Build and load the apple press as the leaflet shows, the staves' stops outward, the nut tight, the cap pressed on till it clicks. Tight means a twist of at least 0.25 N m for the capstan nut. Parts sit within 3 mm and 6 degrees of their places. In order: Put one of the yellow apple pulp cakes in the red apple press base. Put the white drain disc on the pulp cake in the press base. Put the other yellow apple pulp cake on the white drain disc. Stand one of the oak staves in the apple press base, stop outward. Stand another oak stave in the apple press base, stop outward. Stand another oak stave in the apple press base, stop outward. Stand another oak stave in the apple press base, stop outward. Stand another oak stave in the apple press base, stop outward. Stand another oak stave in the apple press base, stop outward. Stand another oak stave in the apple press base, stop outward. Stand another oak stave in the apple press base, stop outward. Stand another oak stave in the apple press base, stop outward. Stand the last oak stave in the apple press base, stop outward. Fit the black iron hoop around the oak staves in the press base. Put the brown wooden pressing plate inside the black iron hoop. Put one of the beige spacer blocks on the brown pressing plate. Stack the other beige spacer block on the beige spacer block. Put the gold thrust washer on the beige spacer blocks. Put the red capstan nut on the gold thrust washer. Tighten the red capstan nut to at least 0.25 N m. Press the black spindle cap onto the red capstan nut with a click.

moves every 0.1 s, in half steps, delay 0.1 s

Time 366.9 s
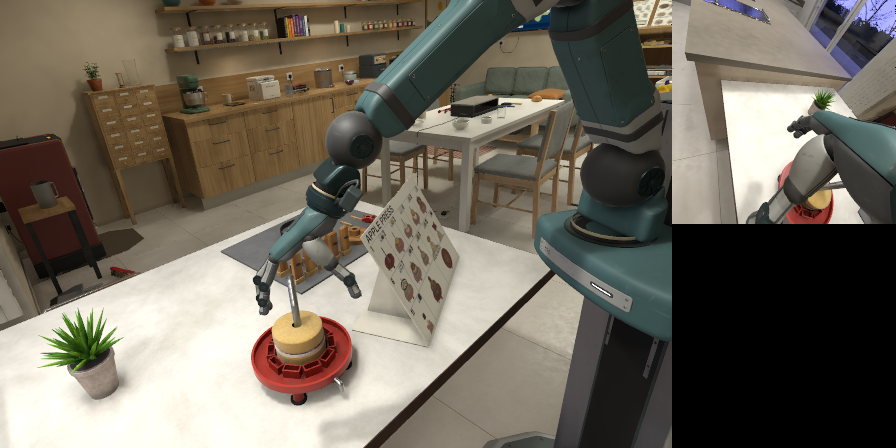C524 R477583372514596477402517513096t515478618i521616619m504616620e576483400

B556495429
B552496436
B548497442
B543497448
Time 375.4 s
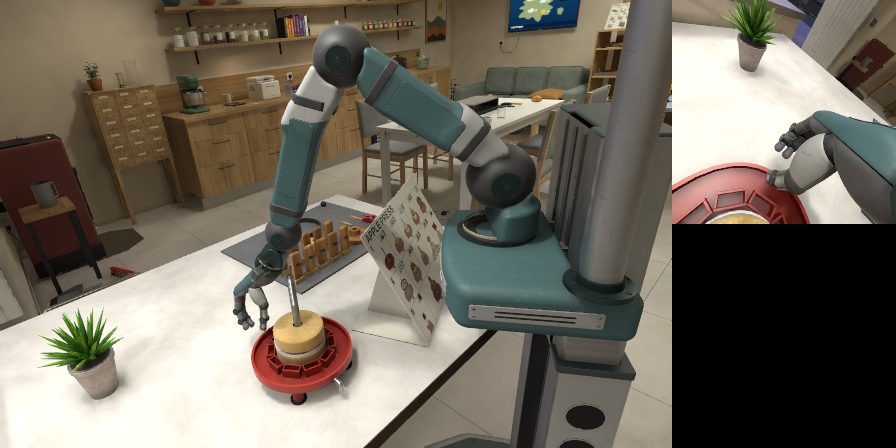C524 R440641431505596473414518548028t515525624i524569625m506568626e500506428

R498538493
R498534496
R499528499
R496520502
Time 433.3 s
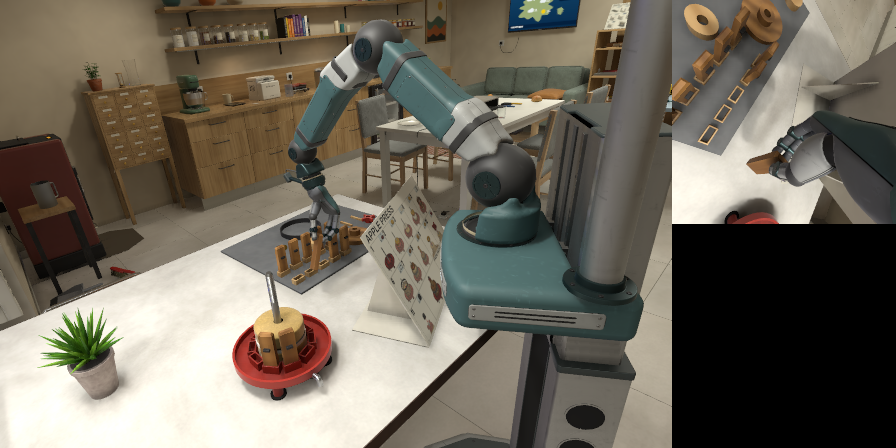C524 R476619492472578445577553536008t515536624i524559626m507559625e519504463

R499490441481406521500
R498490442481406521500
R498490442483408519500
R498490442483408519500
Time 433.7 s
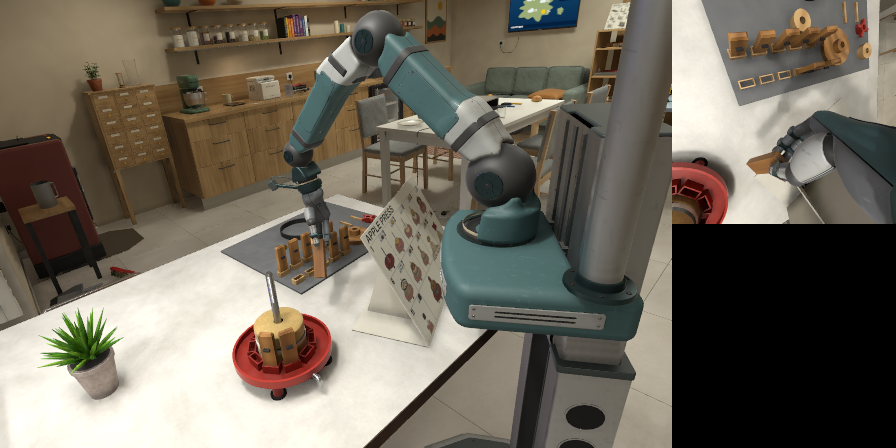C524 R477617477511567426524570567008t515536624i524559626m507559625e518500456

R496490441484406518500
R496490441483406517500
R499490441484406515500
R499490441484406515500
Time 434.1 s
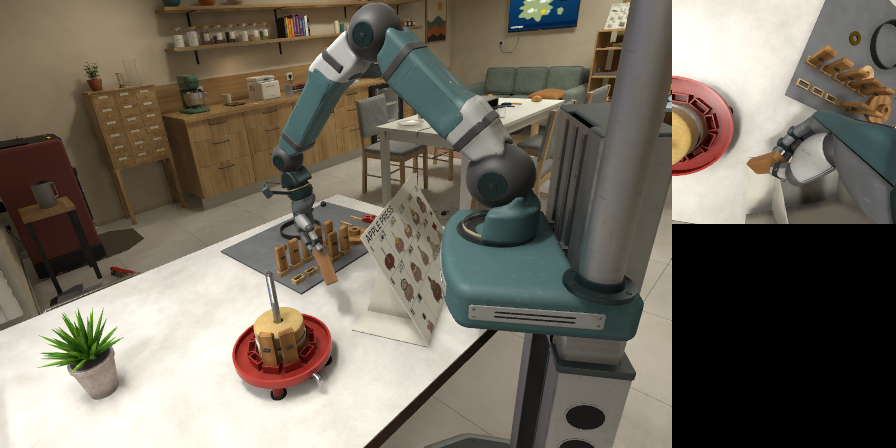C524 R477615466546562437476577559008t515536624i524559626m507559625e517498450

R499490441484406512500
R502488440484406512500
R505490440485406511500
R505488440485406511500
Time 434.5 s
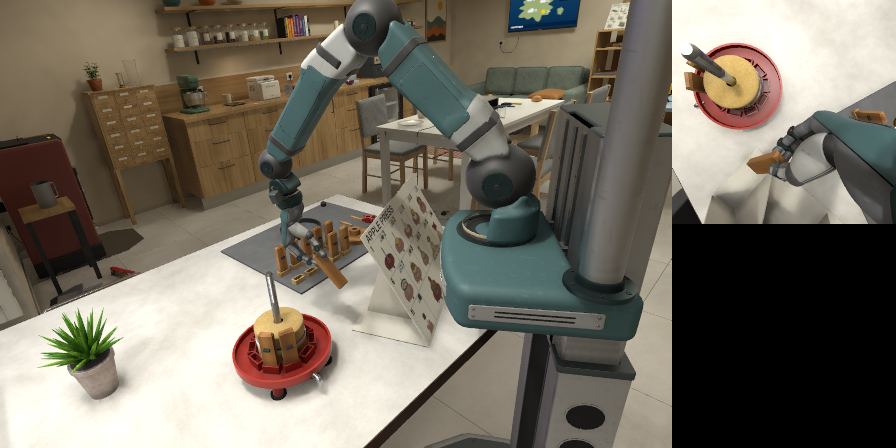C524 R478613454573563473440577520008t515536624i524559626m507559625e516495441

R505488440485406508500
R506488442485406508500
R509490441485406508500
R511490443486406507500
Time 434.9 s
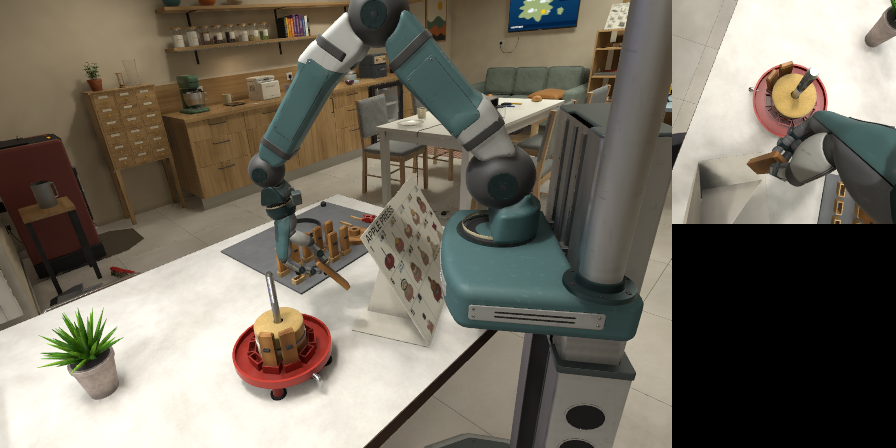C524 R479611442571568518439573467008t515536624i524559626m507559625e517491431

R509488444486406507500
R511488446486406507500
R512488447488406505500t502507498i499495498
R515490447486404504500
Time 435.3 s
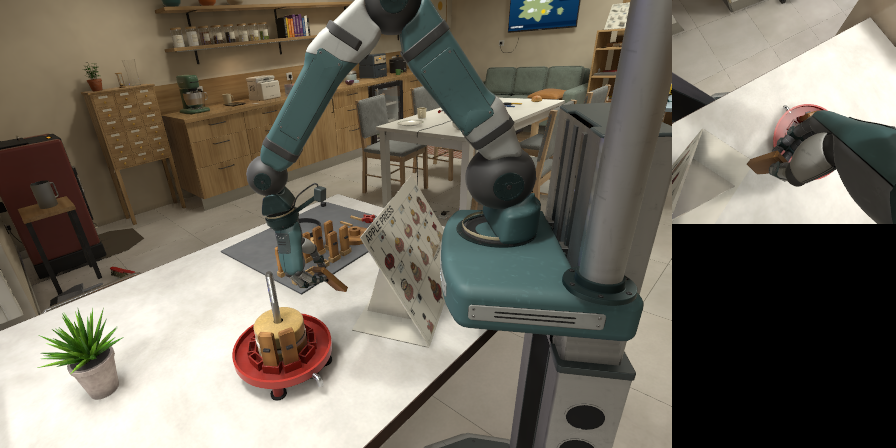C524 R480608429537575555480564426008t515536624i524559626m507559625e523486420

R514490448486404504500
R513490450489406504500
R514488451489406504500
R513488452489404504500
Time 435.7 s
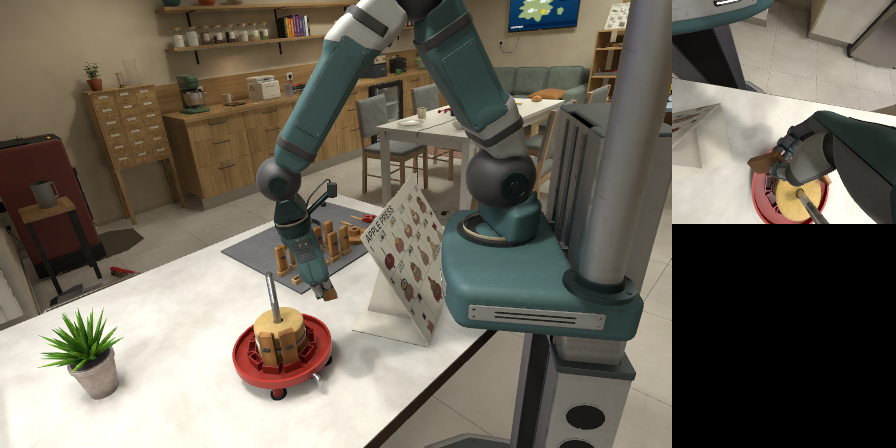C524 R481607419498580560526558423008t516535625i524559625m507558625e529483415

R511490451490404502500
R510492453490408502500
R506500460490416502500
R497522476494442500500
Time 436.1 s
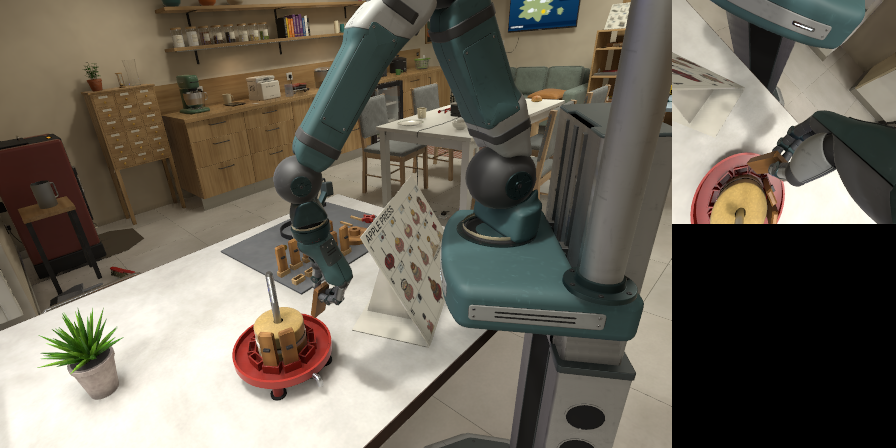C524 R482605407461584539570554453008t516535625i524559625m507558625e537480411

R487548494496470499500
R480564504
R482564508499500501500
R488554508
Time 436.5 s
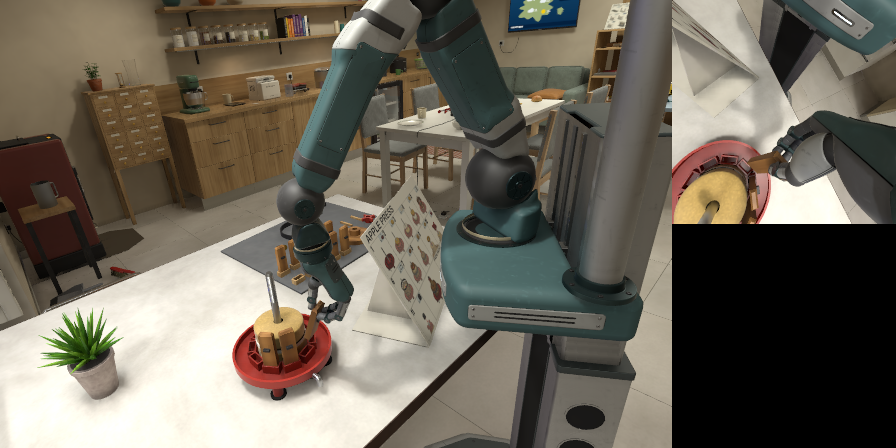C524 R479615405454584528578553467008t516535625i524559625m507558625e530483409

R492540506500502500500
R497522503500502500500
hold
hold
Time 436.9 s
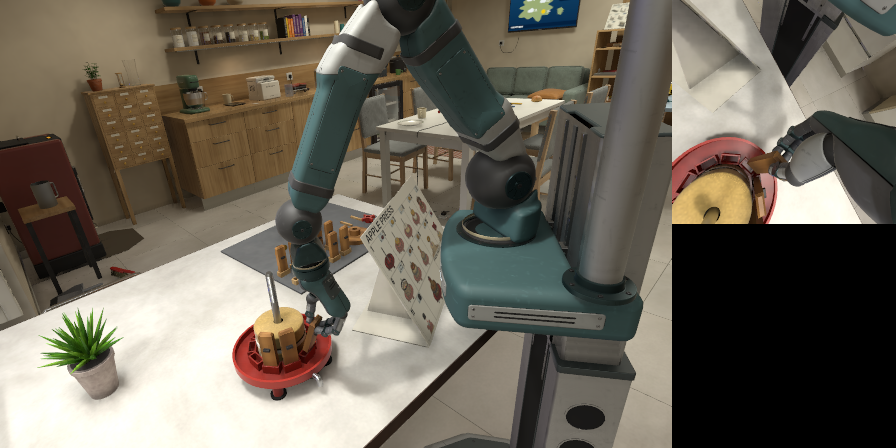C524 R478623406454584529577554466008t516535625i524559625m507558625e522487408

hold
hold
R491504508500500497500
R485506514500498494500
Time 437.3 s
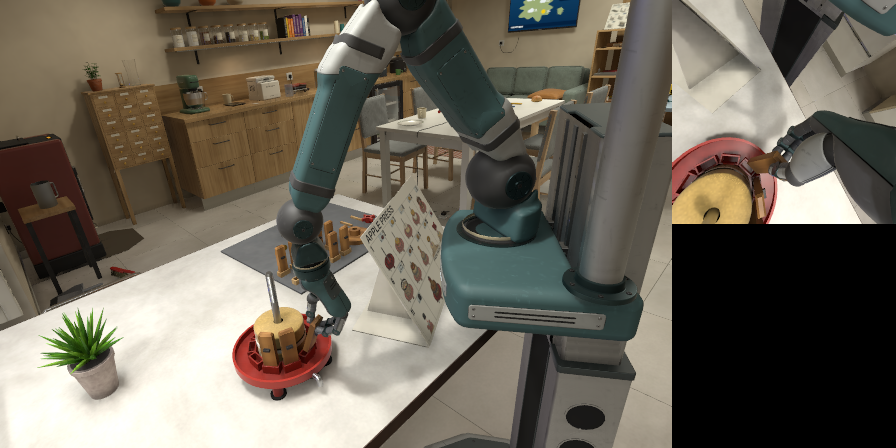C524 R477623407455584529578553466008t516535625i524559625m507558625e521488408

R483508517499498492500
R484508515501498493500
R491512508
R499514501
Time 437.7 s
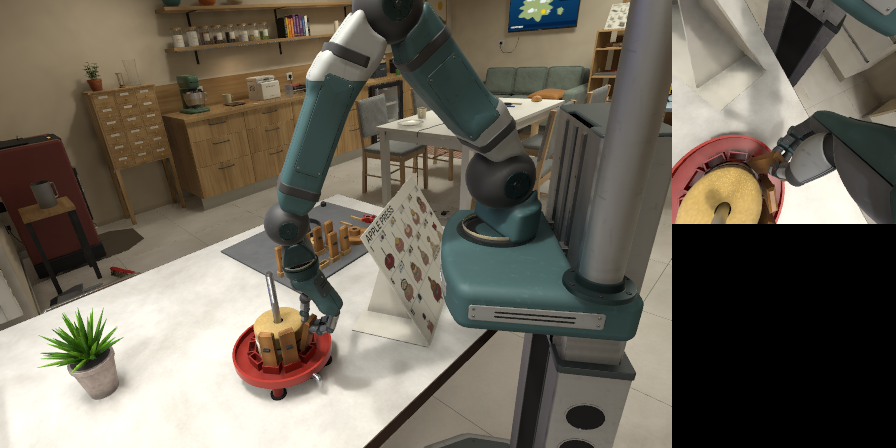C524 R474624410458586528580549467008t516535625i524559625m507558625e518490409

R504510496500498500500
R507504493
R504500490500496500500
R496500489500496500500
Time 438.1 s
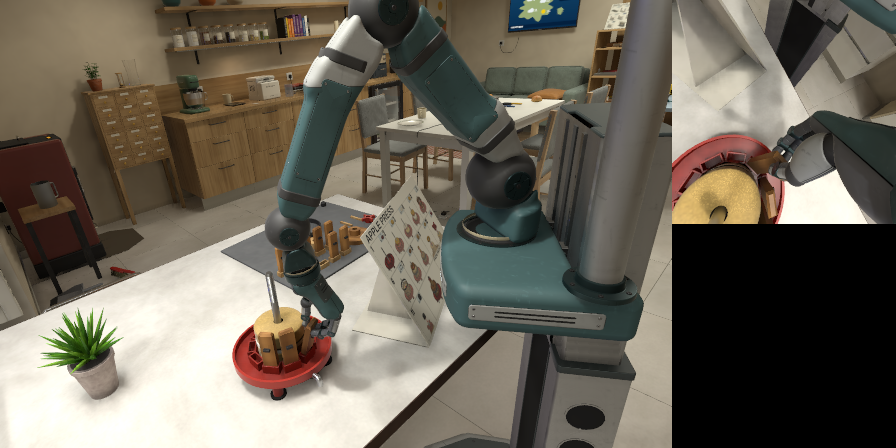C524 R475626409458586528581549468008t516535625i524559625m507558625e516491409

R495504493
R496508499
R497506503
hold
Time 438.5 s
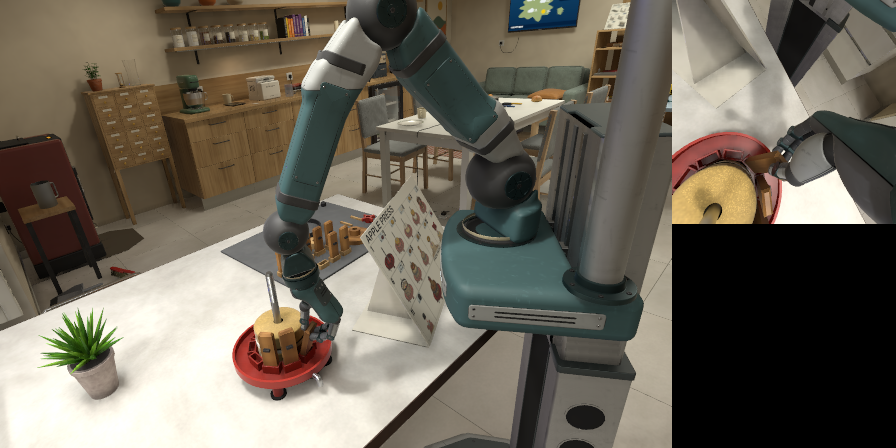C524 R474627407458587527581549469008t516535625i524559625m507558625e516492408

hold
hold
R497502503500502500500t500504499i499498500m500499500
R496502507t500501500i500500501m500500501
R494502513500504500500t500498500i500502500m500502500
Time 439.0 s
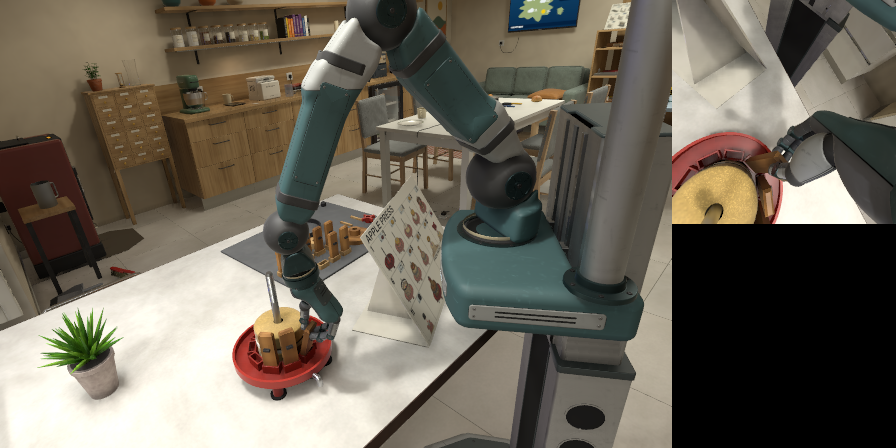C524 R474627408458587528581549469009t516535625i524559625m507558625e515492408

R494502516500506500500t500496500i500504500m500504500
R494500519500506500500t500493499i500507499m500507499
R494500519500506500500m500506500
R491502516500506500500t499497500i500503500
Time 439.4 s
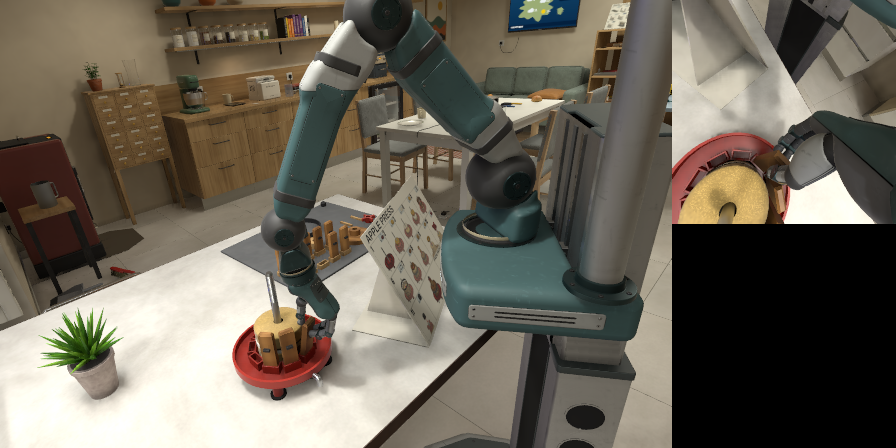C524 R473627412459587529580549465021t516529624i524566625m507565625e514492410

R489502512500504500500
R488504508500504500500
R489504506i500499500
R490504505
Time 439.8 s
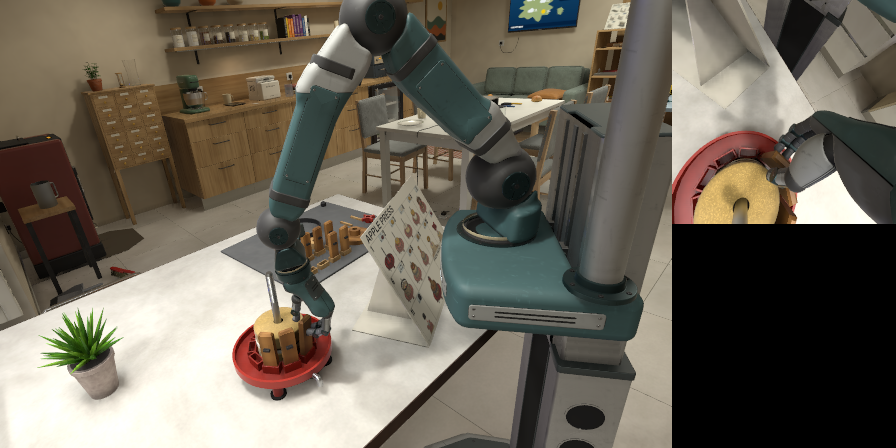C524 R471628414460587530579549463023t515528625i524566625m507566625e513493411

R492504503
R496504502500502500500
hold
hold
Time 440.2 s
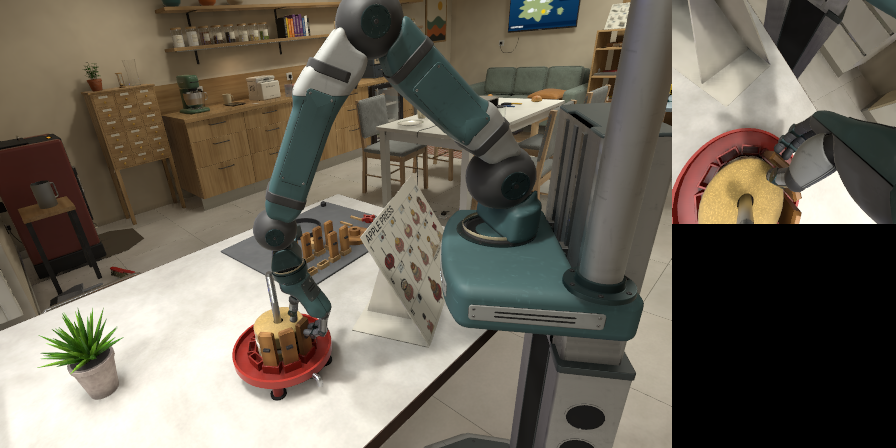C524 R469629415461587531579549462023t515528625i524566625m507566625e512494412

hold
R500496500t500496500i500504500m500504500
R500490500
R500474500
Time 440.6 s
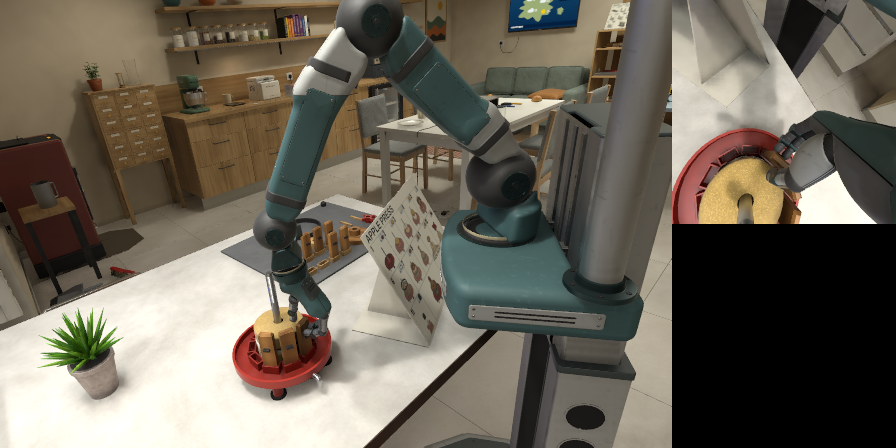C524 R469628415461587531579549462026t515526625i524567625m507568625e512494412

R501460499t500500499i499500500m499500500
R508448497500498500500t500501500i500499500m500499500
R515442495500500500500
R518450500503514500500
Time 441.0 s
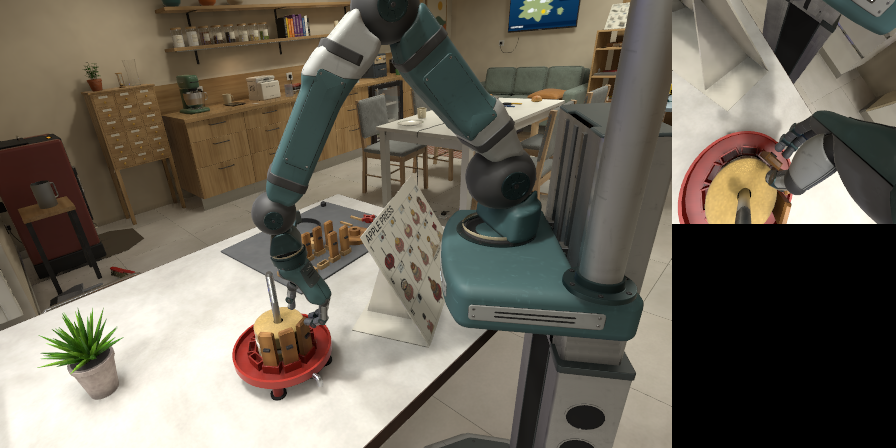C524 R470619414460587530579549463029t515525624i524568625m506569625e517490412

R519464512506534500500
R513484530510560498500
R511498545511582496500
R509504553514594496500
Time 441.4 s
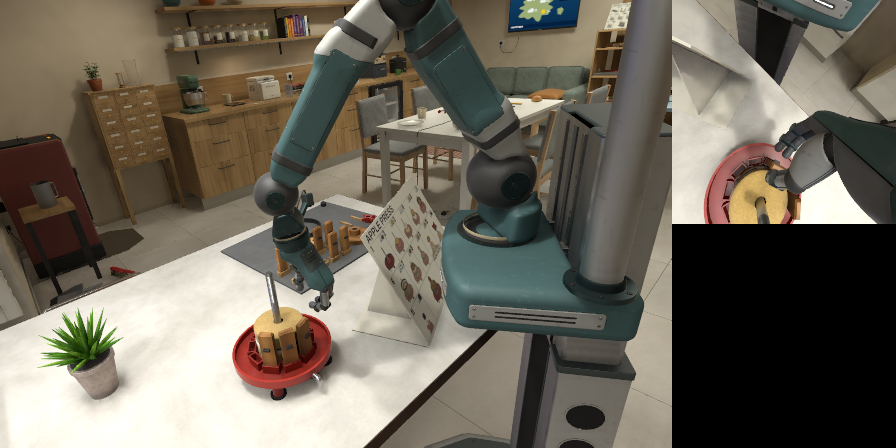C524 R475613419473585545564551442028t515525625i524568625m507568625e524486414

R509506553514596496500
R508506555515598495500
R508506555515598495500
R508506555515598495500
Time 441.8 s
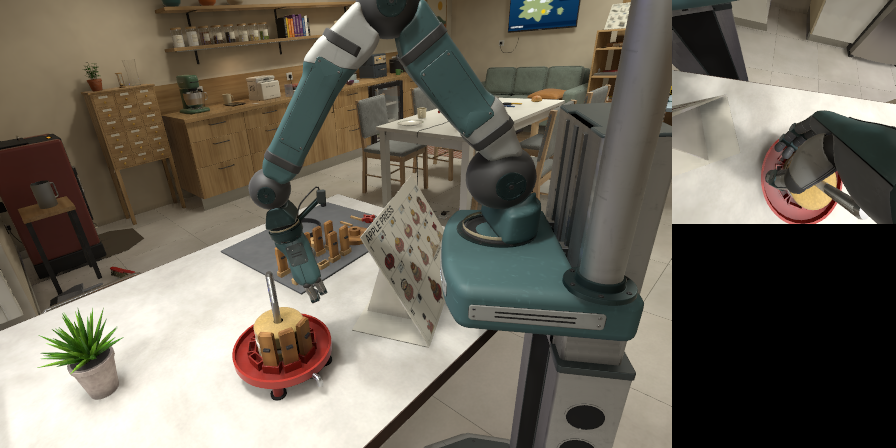C524 R478614431515579559514558420028t515525625i524568625m507568625e520488419

R508506555515598495500
R508506558515598495500
R509506559515596495500
R509504559517596493500
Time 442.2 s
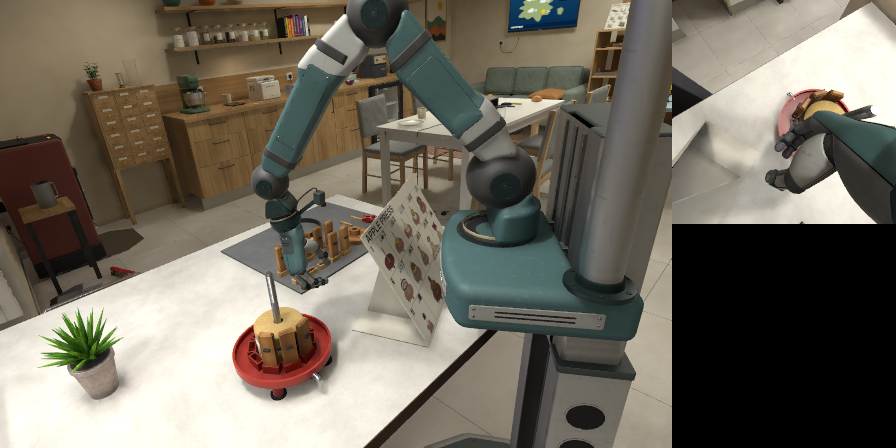C524 R482615445560571538457568440028t515525625i524568625m507568625e516492431

R511504557515596492500
R512506559516596491500
R514506560516596491500
R514504560516596491500
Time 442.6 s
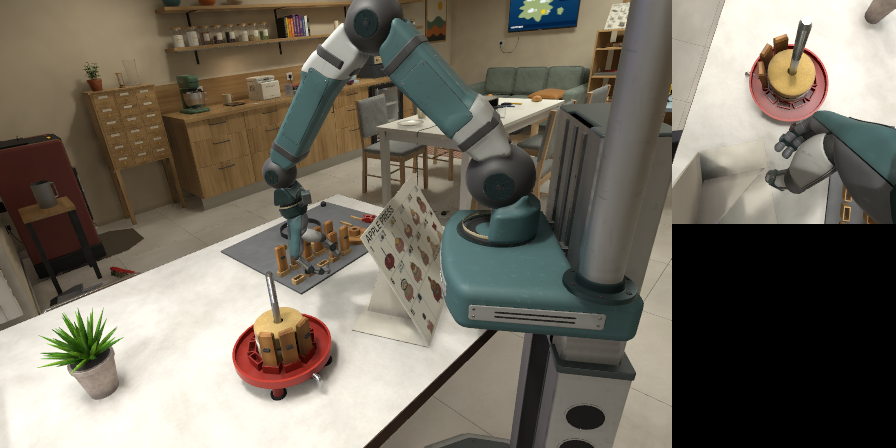C524 R485616455577564501437575482028t515525625i524568625m507568625e516494439

R515504559516596488500
R515504559516596488500
R514504560515596486500
R511504560516596485500
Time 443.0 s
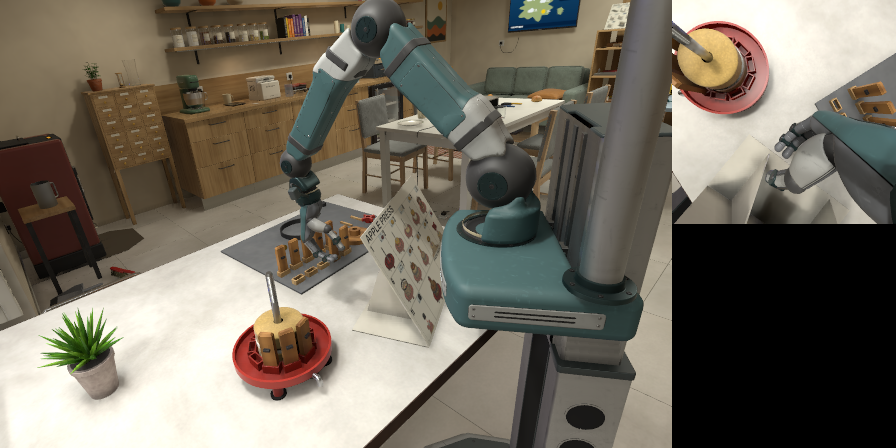C524 R488617467566560455450580534028t515525625i524568625m507568625e518496449

R509504559516596485500
R506504559516594482500
R504504559516594482500
R501504559516594479500
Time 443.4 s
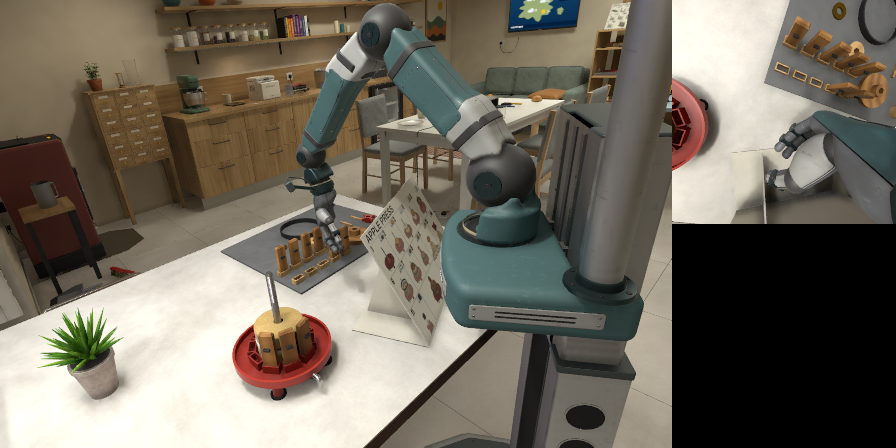C524 R489618481525562425503577564028t515525625i524568625m507568625e523499459

R498504560516594479500
R498504560517594478500
R498502560518594476500
R495502560517594475500
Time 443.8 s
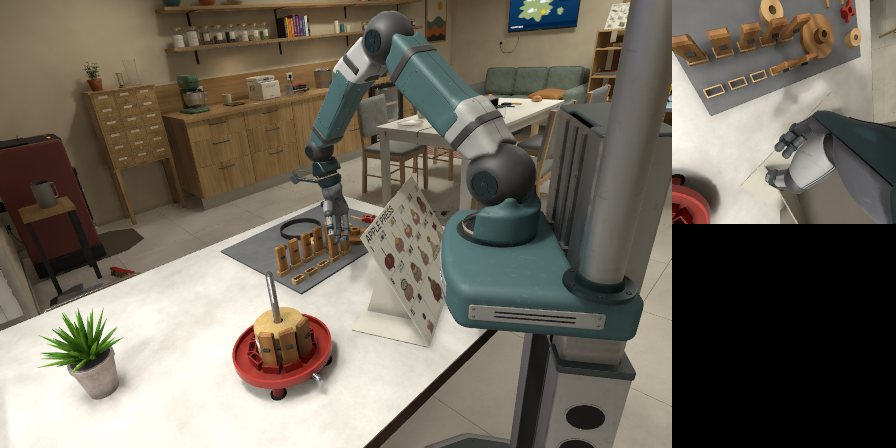C524 R488619493489568428551566555028t515525625i524568625m507568625e525501464

R494502558517594475500
R492502560518592473500
R492504560517592472500
R491504561518594471500
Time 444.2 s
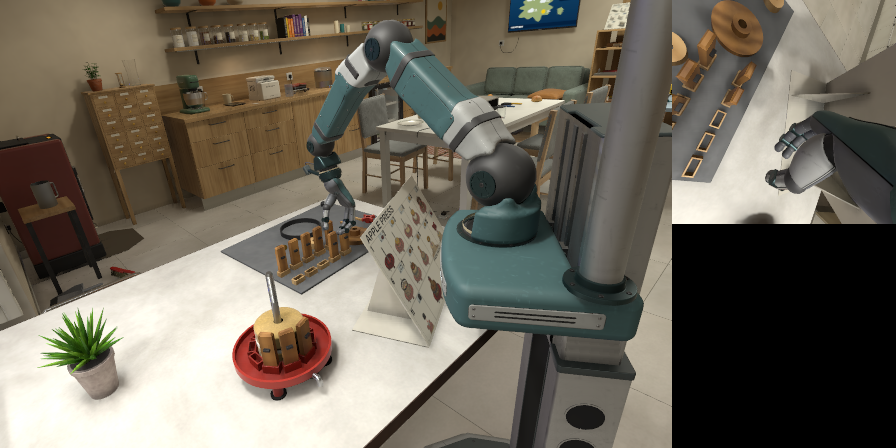C524 R486619507462581456587548514028t515525625i524568625m507568625e525505469

R490504563519594469500
R487502563519592469500
R485506562519588469500
R488520553515574474500
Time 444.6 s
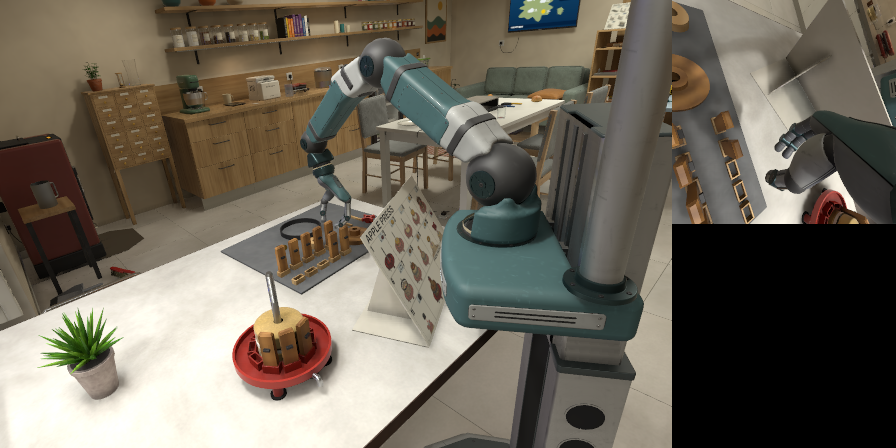C524 R484621524467594498583528452028t515525625i524568625m507568625e521515476

R491534540513558479500
R494542524508534488500
R498540509504514496500
R499526501501504499500
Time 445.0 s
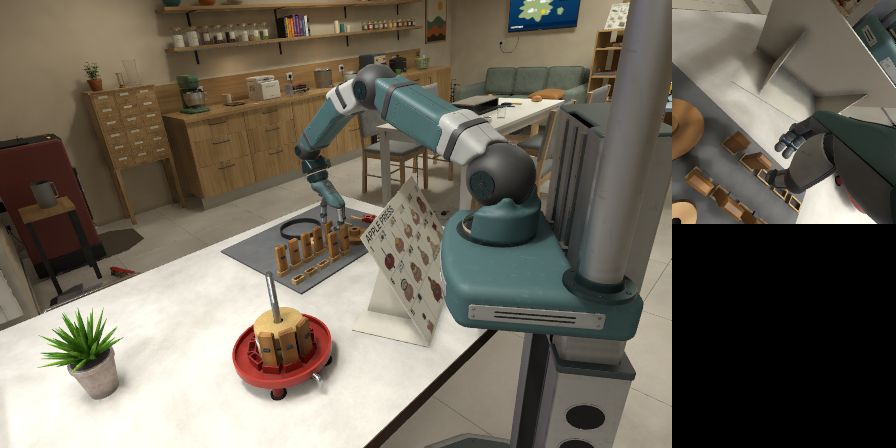C524 R483628530478597511569524432028t515525625i524568625m507568625e519524479

hold
hold
hold
hold
R504514501500502500500
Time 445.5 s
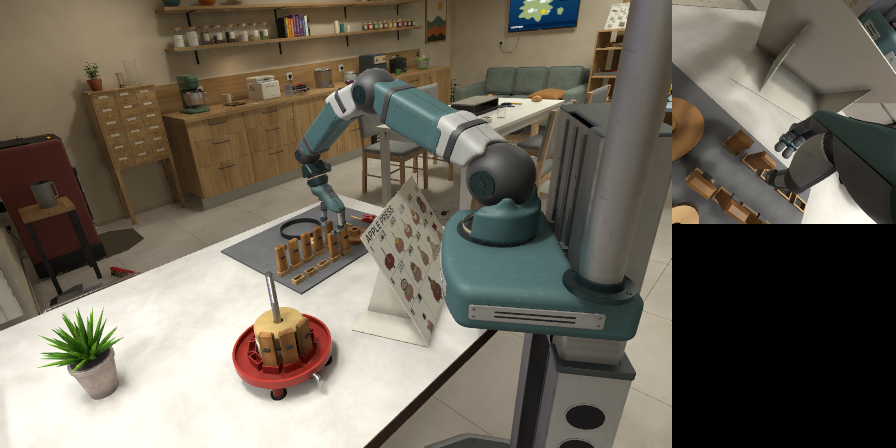C524 R483630530479597512569524431028t515525625i524568625m507568625e518527480

R507530504500504500500t500506500i500495500m500495500
R507536504
R503532503t500506500i500495500m500495500
R500518500501500501500t500505500i500495500m500495500
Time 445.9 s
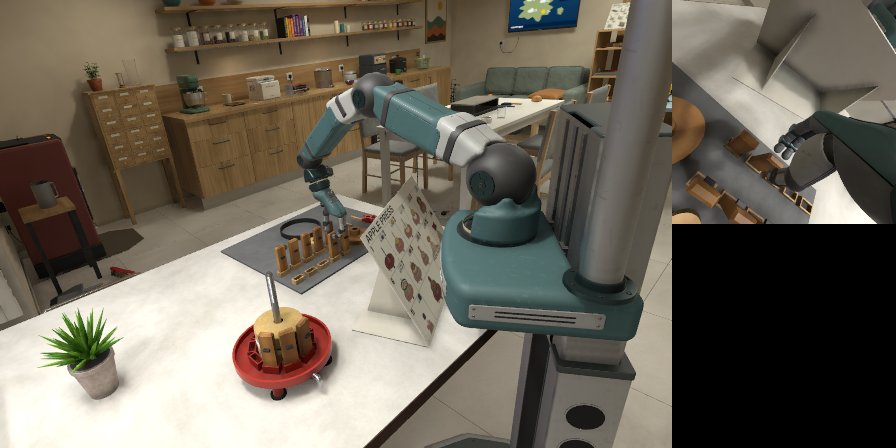C524 R484635531479597512568523430021t515529625i524565625m507565625e518530482

Rt500505500i500495500m500495500
Rt500505500i500495500m500495500
Rt500505500i500495500m500495500
Rt500503499i499499500m500499500
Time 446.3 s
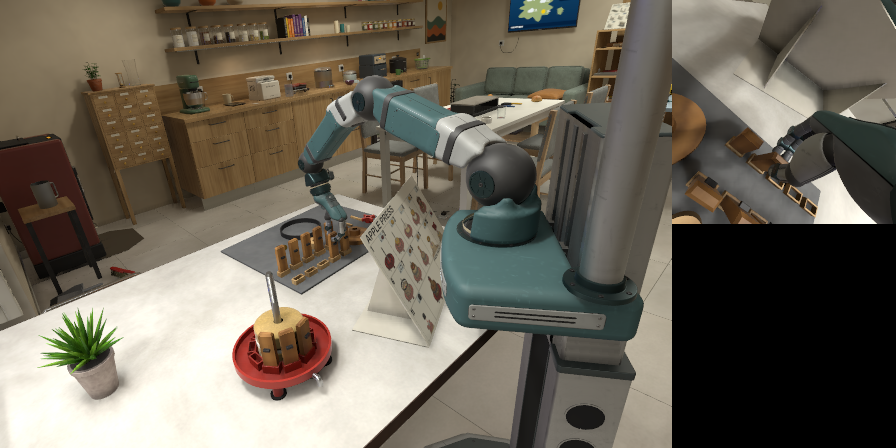C524 R484637531479597513568524430011t515534625i524560626m507560625e518531482

Rt501509497i499497498m499498498
Rt501514495i499495498m499496497
Rt501514495i499494498m499494497
Ri499493498
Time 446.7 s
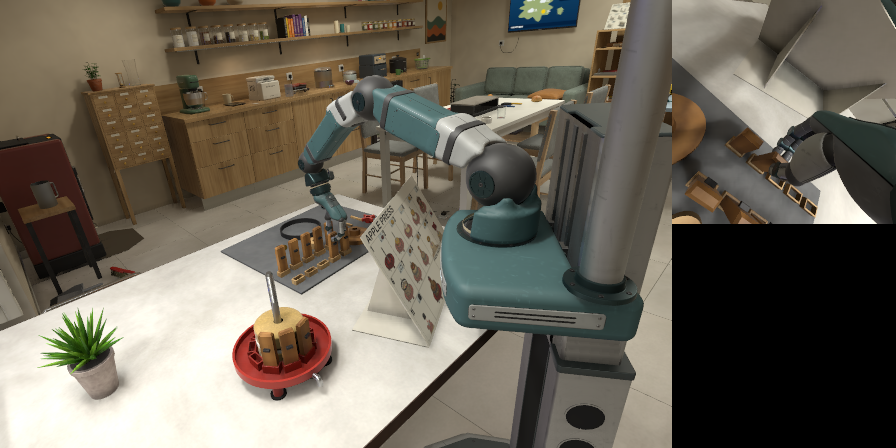C524 R484637531479597513568524430009t515536624i524559625m506560625e518531482

Rm500493498
Rm500493497
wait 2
R503494500t501511497i499494498m499495498
R506488500500502500500t501510497i499495498
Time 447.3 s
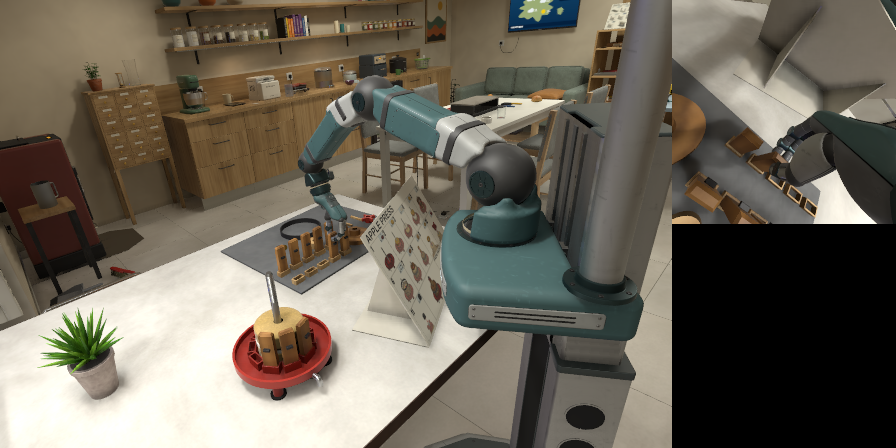C524 R484637531479597513568524430008t515536624i524559625m507559625e518531482

R509486502t501509497m500496498
R510490504500502500500
R509492502
R506490500t501508498i499496499m500496499
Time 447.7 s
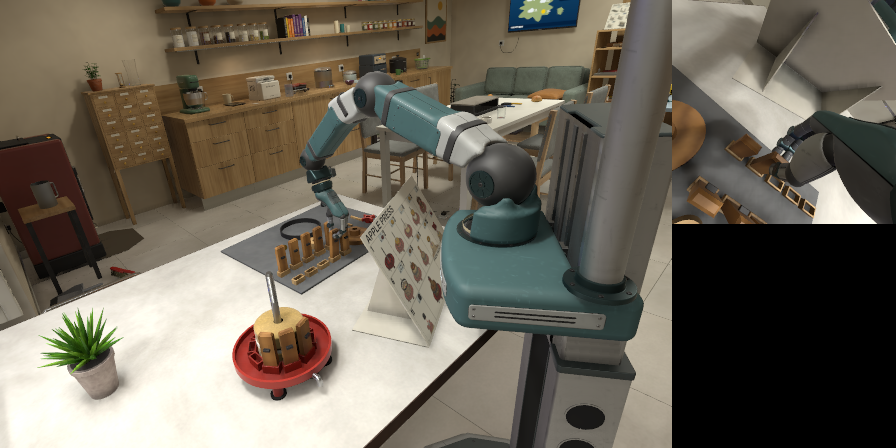C524 R486635531479597513567524430008t515536624i524558625m507559625e519529482

R503474500
R500458497
R498450487500496500500
R497452473500488503500
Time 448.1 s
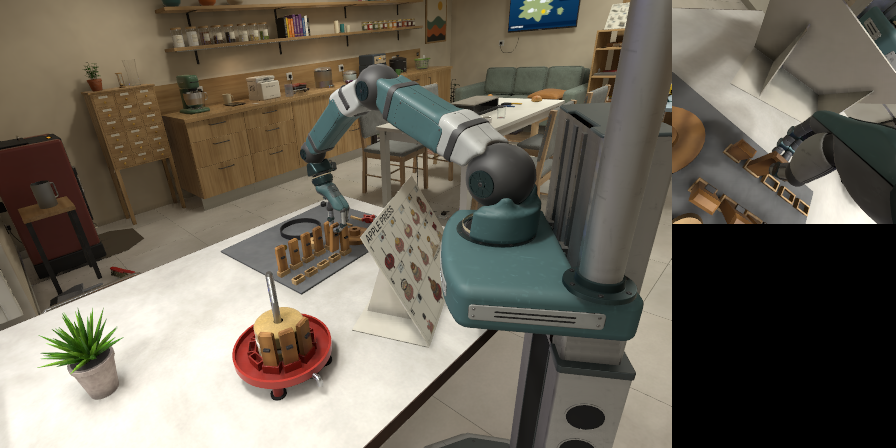C524 R486627530478597513567524430008t515536624i524559625m507559625e520523480

R496462451499480507500
R493472430499470510500
R490474406499460513500
R489472392498452514500
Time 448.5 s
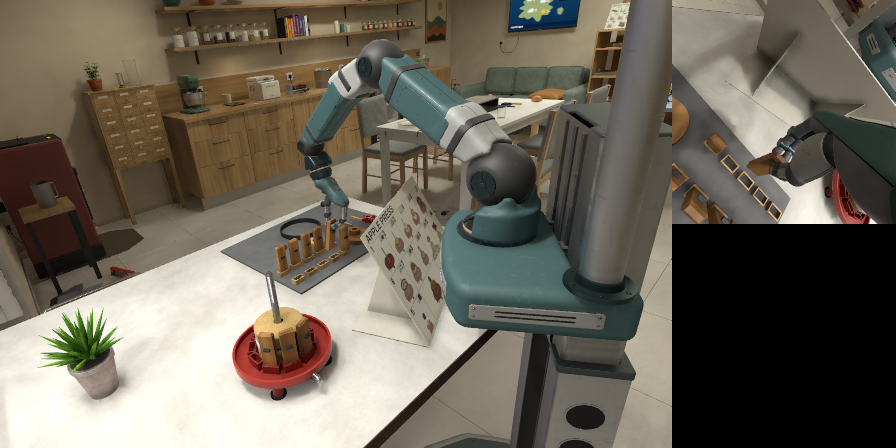C524 R484621519471595509576529442008t515536624i524559625m507559625e521513473

R490470382498446514500
R488470380497442516500
R488470380497440516500
R490472382497438513500
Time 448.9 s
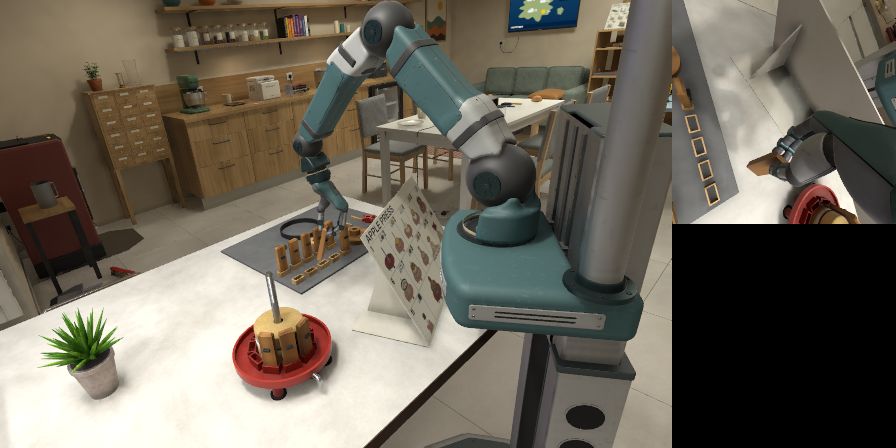C524 R481615493460591494589538476008t515536624i524559625m507559625e524497458

R489472383497436513500
R487470385497434513500
R488470390498436511500
R488474399496440510500
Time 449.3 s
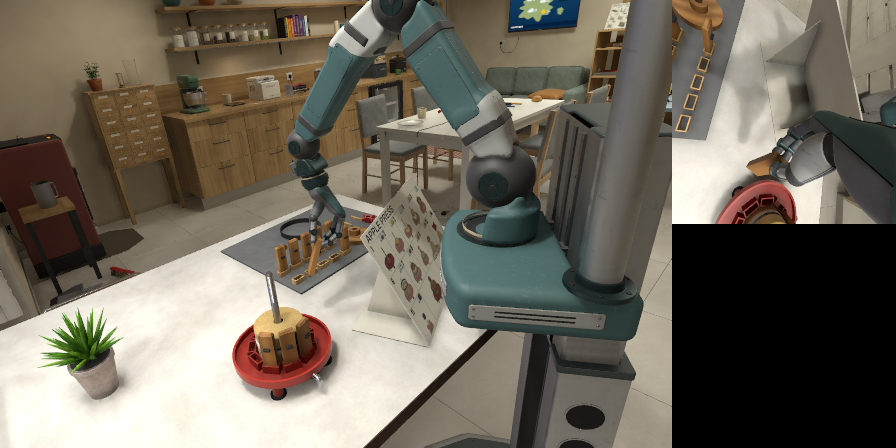C524 R478609466459587473587547517008t515536624i524559625m507559626e528487442

R489482418498448509500
R490494435498458506500
R492518458499470504500
R491544476499482501500
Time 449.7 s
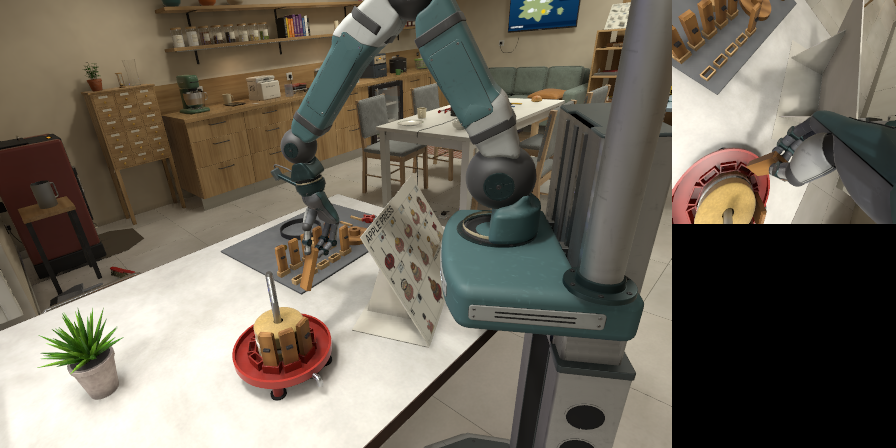C524 R476606448466584458573552545008t515536624i524559625m507559625e532483432

R492560491499490501500
R494564495
R496554496500498500500
R496540496
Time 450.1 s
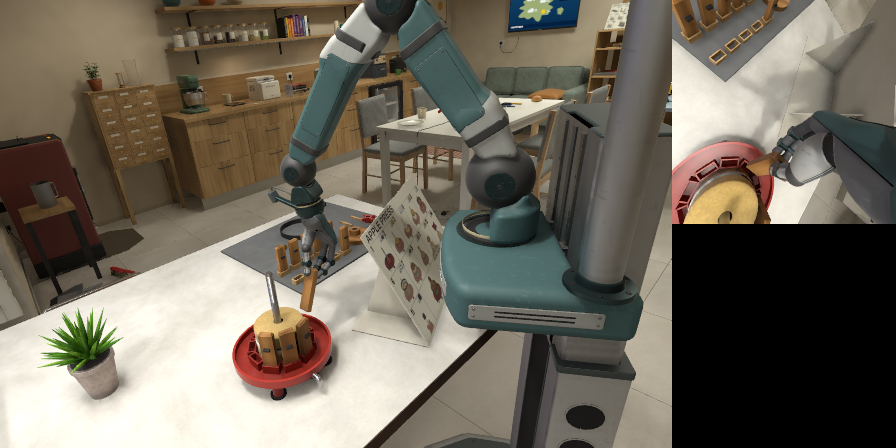C524 R474618445468584455569553549008t515536624i524559625m507559626e524487433

R497522497
hold
hold
hold
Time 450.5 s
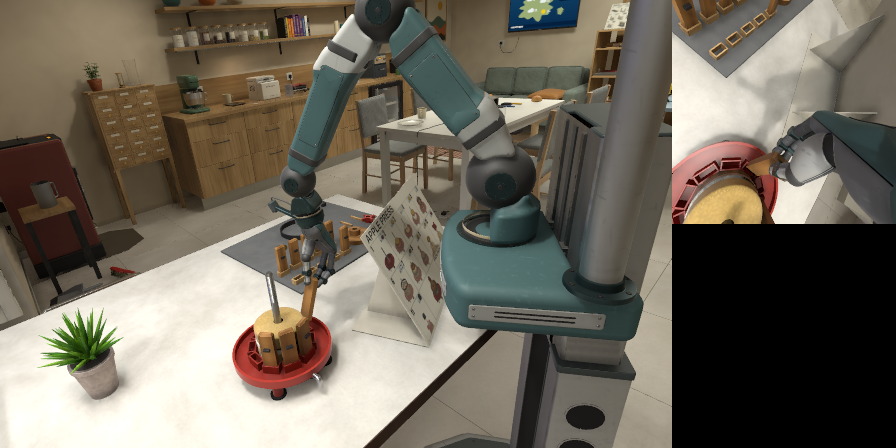C524 R474622444468584455569553550008t515536624i524559625m507559626e520490434

hold
R494504498499498499500
R490508494498496496500
R488510489498494493500
R488510489498494493500
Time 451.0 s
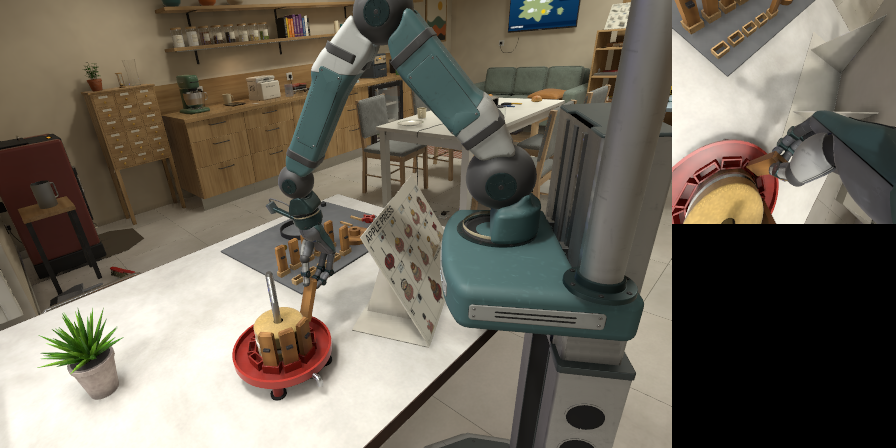C524 R473623444470584454569552550008t515536624i524559625m507559626e518491434

R494512495
R500514500
R504510504500502500500
R506504508
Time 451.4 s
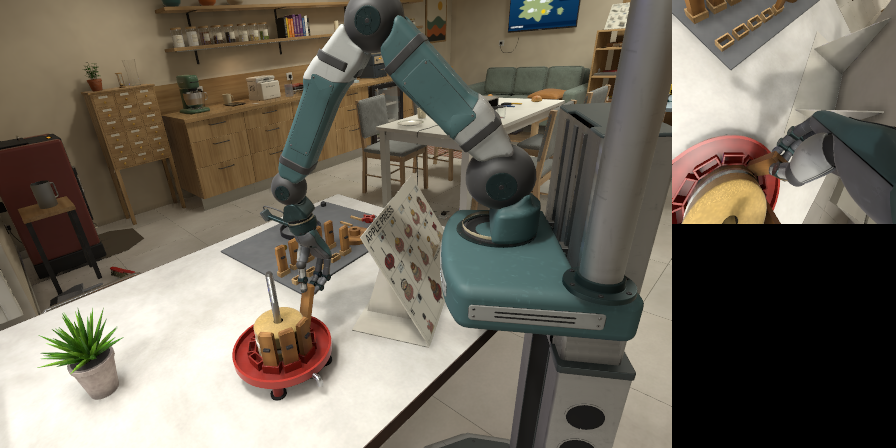C524 R472626442474584453569550552008t515536624i524559625m507559626e515493434

R502502510500502500500
R496500510500502500500t500507498m499495498
R495504503
R497506497
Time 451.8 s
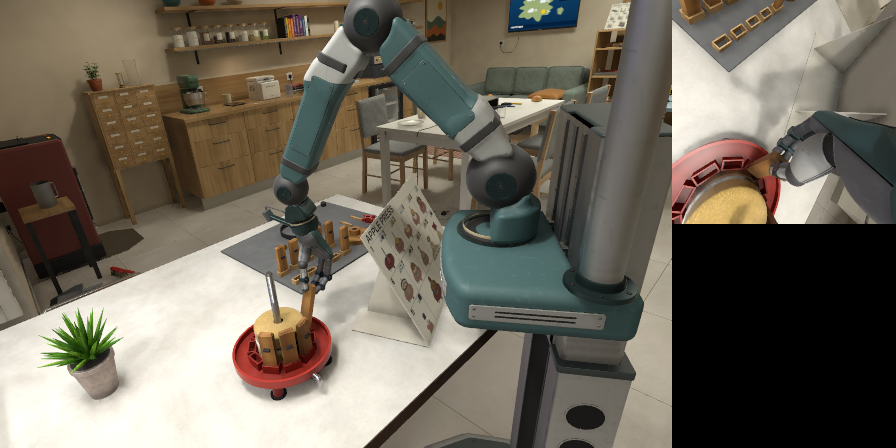C524 R472626444473584453570550550008t515536624i524559625m507559626e515494435

hold
hold
R500502500
hold
Rt501505499i499497499m500496498
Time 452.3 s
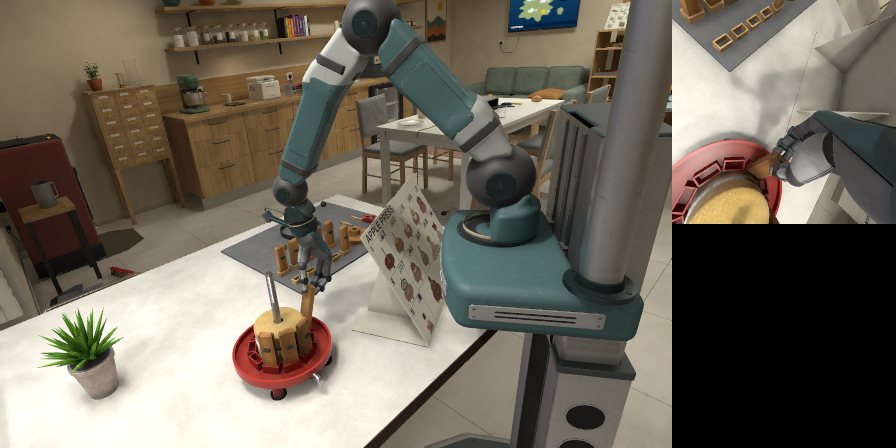C524 R471627444473584453570550550008t515536624i524559625m506559625e514494435

R498500496500498500500t500502500i500499500m500499500
R497500492t500499500i500501500m500501500
R496502489500496500500t500497500i500504500m500504500
R498502485500496500500t500495500i500506500m500506500
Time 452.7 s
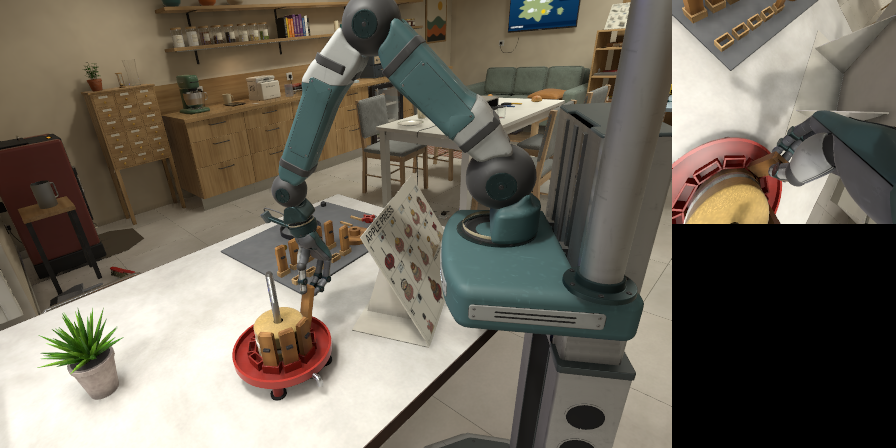C524 R471627443474584453570550551011t515534625i524559626m506560626e514494435

R497500482500494500500t500493500i500507500m500507500
R497500482500494500500t500495500i500504500m500504500
R492502482500494500500m500501500
R488504484500494500500
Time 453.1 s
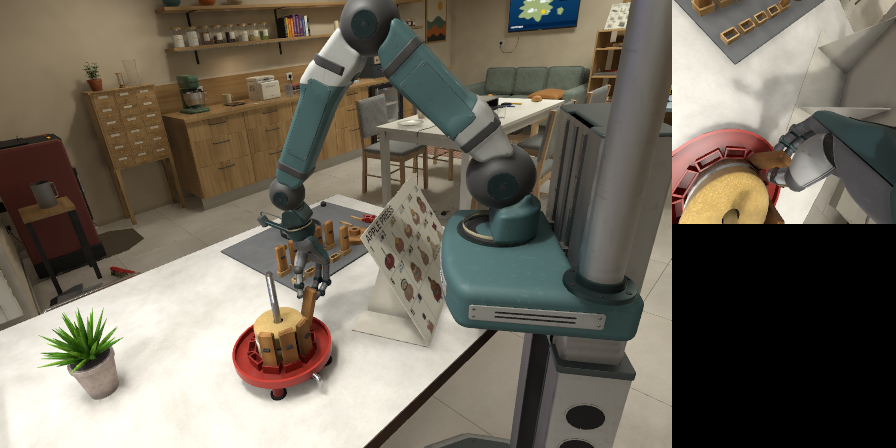C524 R471628439476584452567550554023t515528625i524566625m506566625e513494433

R487504488
R488504489500496500500
R488504492500496500500
R491504495
